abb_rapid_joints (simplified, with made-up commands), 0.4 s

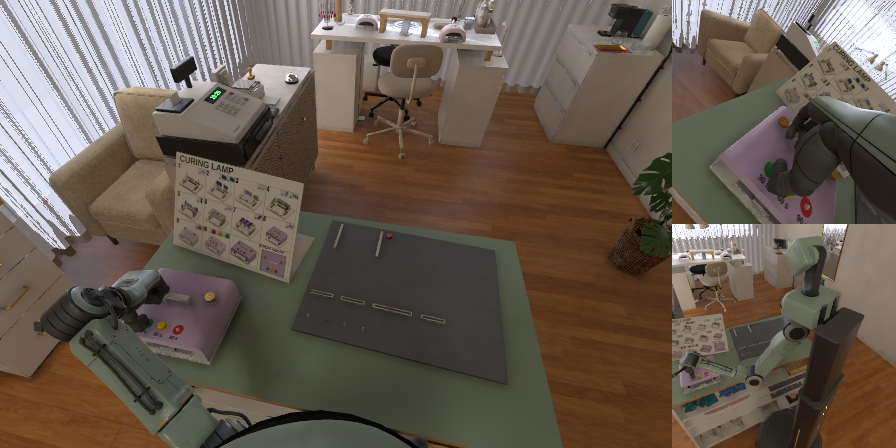R joints -45 24 96 -31 -92 42, 580 365 107, 6 -2 -100, 99 -11 6, 24, tips 22 26 129, 22 86 130, 8 53 88, -13 49 78. Torso joints 664. Base. Camera 111 -13 816, 69 -11 -72, -16 -99 0
MoveAbsJ [-45.1,23.7,96.3,-30.9,-92.3,42.2], v10, fine, tool0;
g_MoveTo 24.2;
Set_thumb [22.2,26.0,129.0];
Set_index [22.5,85.9,130.3];
Set_middle [8.0,52.6,88.3];
Set_ring [-13.3,48.9,77.8];
Set_torso [664.1];
Set_base [0.0,0.0,0.0];

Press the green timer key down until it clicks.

MoveAbsJ [-45.2,23.2,94.6,-31.1,-90.5,43.7], v30, fine, tool0;
g_MoveTo 23.9;
Set_thumb [22.1,26.1,129.0];
Set_index [22.3,85.7,130.3];
Set_middle [8.0,52.3,89.6];
Set_ring [-13.3,48.5,79.4];
Set_base [0.1,0.0,0.0];
